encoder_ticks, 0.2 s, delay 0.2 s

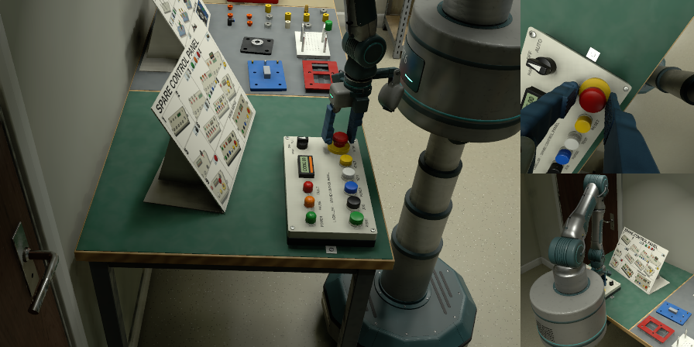R joints -20 60 136 -1 -16 -78, 322 104 77, 0 0 -100, -99 -14 0, 47. Torso joints 463. Base. Camera 691 1227 911, -10 -76 -64, -99 10 4
1826,2728,3596,2041,1866,1163,47,463,0,0,2048

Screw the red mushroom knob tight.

1863,2726,3585,2046,1880,521,47,463,0,0,2048
